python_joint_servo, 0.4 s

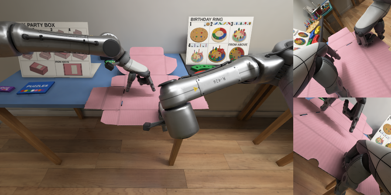R joints 89 46 -81 136 -135 96 -71, 481 -69 773, 19 0 -98, 98 1 19, 3, tips 15 22 122, 21 36 82, 7 47 80, -11 43 71. L joints 99 55 -87 109 116 -43 -18, 596 27 849, 0 -1 -100, -9 100 0, 74, tips 9 10 133, 16 -112 134, 7 -47 81, -11 -43 72. Torso joints 500. Base. Head 0 41. Camera 139 0 1206, 75 0 -66, 0 -100 0
right.servo_j([1.559, 0.806, -1.413, 2.378, -2.354, 1.675, -1.242])
right.gripper.move(0.003)
right.move_thumb(0.015, 0.022, 0.122)
right.move_index(0.021, 0.036, 0.082)
right.move_middle(0.007, 0.047, 0.080)
right.move_ring(-0.011, 0.043, 0.071)
left.servo_j([1.724, 0.956, -1.520, 1.910, 2.017, -0.749, -0.315])
left.gripper.move(0.074)
left.move_thumb(0.009, 0.010, 0.133)
left.move_index(0.016, -0.112, 0.134)
left.move_middle(0.007, -0.047, 0.081)
left.move_ring(-0.011, -0.043, 0.072)
torso.move(0.500)
base.move(0.000, 0.000, 0.000)
head.move(-0.001, 0.720)

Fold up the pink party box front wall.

right.servo_j([1.576, 0.818, -1.397, 2.380, -2.327, 1.674, -1.250])
left.servo_j([1.706, 0.948, -1.534, 1.921, 1.986, -0.725, -0.303])
left.move_thumb(0.009, 0.009, 0.133)
left.move_index(0.016, -0.113, 0.134)
base.move(0.000, 0.000, -0.001)
